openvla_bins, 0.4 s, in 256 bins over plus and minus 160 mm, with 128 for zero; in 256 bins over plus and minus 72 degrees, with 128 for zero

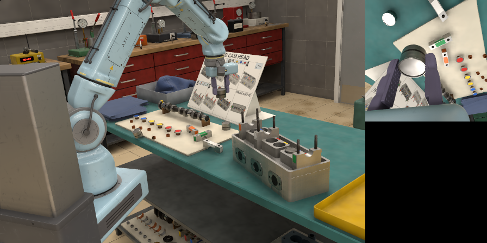R 116 -105 1300, 9 95 31, -94 19 -30, 34. Base. Camera 535, -9 -94 -32

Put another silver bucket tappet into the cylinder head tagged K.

166 138 75 128 128 128 0 128 128 128
